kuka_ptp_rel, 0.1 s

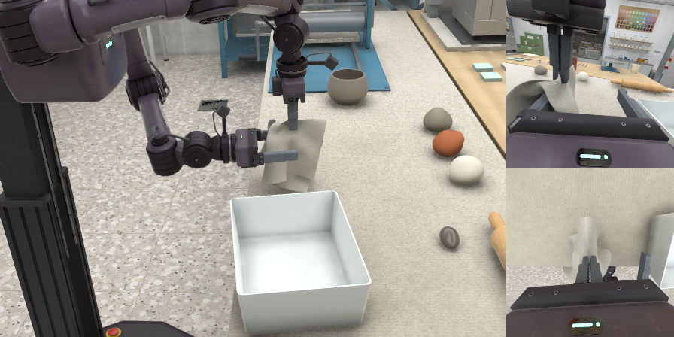R joints 99 -8 -111 66 -73 17 -21, 501 82 165, 0 0 -100, 10 -100 0, 2. L joints 7 11 -72 91 76 -8 -168, 494 27 140, 99 10 0, 10 -99 5, 109. Torso joints 841. Camera 516 -1153 721, -8 88 -48, 100 7 -5

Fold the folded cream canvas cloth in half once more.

R: PTP_REL {A1 0.79, A2 -0.17, A3 -0.23, A4 0.08, A5 0.08, A6 0.83, A7 0.22}
R: GRIP(0.0)
L: PTP_REL {A1 -0.76, A2 -0.12, A3 1.05, A4 1.35, A5 -0.76, A6 0.27, A7 -0.66}
